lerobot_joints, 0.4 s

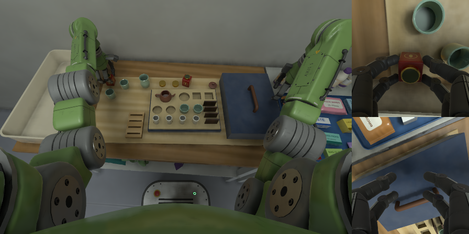R joints 29 1 92 21 117 151 -68, 487 -420 162, 0 0 -100, -92 40 0, 44, tips 18 -30 147, 18 30 147, -18 30 147, -18 -30 147. L joints 15 46 36 9 36 -111 21, 661 347 58, 0 0 -100, -100 1 0, 36, tips 19 26 146, 18 -25 146, -18 -26 146, -18 26 146. Torso joints 621. Base. Head 0 62. Camera 99 0 689, 47 0 -88, 0 -100 0
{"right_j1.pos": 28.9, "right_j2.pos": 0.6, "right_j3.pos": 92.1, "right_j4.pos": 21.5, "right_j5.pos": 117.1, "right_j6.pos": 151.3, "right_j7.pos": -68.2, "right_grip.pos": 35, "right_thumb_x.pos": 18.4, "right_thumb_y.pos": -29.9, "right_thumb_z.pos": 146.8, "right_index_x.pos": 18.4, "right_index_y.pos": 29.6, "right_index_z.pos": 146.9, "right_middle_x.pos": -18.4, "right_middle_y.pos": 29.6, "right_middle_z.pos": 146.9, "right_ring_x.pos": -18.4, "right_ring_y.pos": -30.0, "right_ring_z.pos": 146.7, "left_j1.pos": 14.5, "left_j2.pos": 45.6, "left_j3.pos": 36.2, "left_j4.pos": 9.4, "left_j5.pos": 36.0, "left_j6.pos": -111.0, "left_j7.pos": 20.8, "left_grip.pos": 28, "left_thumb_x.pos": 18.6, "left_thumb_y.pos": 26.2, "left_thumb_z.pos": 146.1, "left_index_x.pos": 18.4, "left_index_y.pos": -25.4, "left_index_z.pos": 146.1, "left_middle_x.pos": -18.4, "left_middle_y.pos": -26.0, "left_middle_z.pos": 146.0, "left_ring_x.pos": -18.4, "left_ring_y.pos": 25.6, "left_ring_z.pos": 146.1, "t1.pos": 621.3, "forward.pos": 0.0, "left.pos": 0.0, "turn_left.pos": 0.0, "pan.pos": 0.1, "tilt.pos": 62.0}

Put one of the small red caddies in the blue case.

{"right_j1.pos": 28.9, "right_j2.pos": 0.7, "right_j3.pos": 92.7, "right_j4.pos": 20.8, "right_j5.pos": 117.2, "right_j6.pos": 151.2, "right_j7.pos": -68.2, "right_grip.pos": 35, "right_thumb_x.pos": 18.4, "right_thumb_y.pos": -29.8, "right_thumb_z.pos": 147.0, "right_index_x.pos": 18.4, "right_index_y.pos": 30.1, "right_index_z.pos": 146.5, "right_middle_x.pos": -18.4, "right_middle_y.pos": 30.1, "right_middle_z.pos": 146.5, "right_ring_x.pos": -18.4, "right_ring_y.pos": -29.5, "right_ring_z.pos": 147.0, "left_j1.pos": 13.9, "left_j2.pos": 43.1, "left_j3.pos": 42.0, "left_j4.pos": 14.4, "left_j5.pos": 42.9, "left_j6.pos": -123.4, "left_j7.pos": 28.0, "left_grip.pos": 16, "left_thumb_x.pos": 18.7, "left_thumb_y.pos": 19.5, "left_thumb_z.pos": 144.1, "left_index_x.pos": 18.4, "left_index_y.pos": -14.7, "left_index_z.pos": 142.8, "left_middle_x.pos": -18.4, "left_middle_y.pos": -15.1, "left_middle_z.pos": 143.1, "left_ring_x.pos": -18.4, "left_ring_y.pos": 15.2, "left_ring_z.pos": 143.2, "t1.pos": 619.5, "forward.pos": 0.1, "left.pos": 0.0, "turn_left.pos": 0.0, "pan.pos": 0.1, "tilt.pos": 62.0}
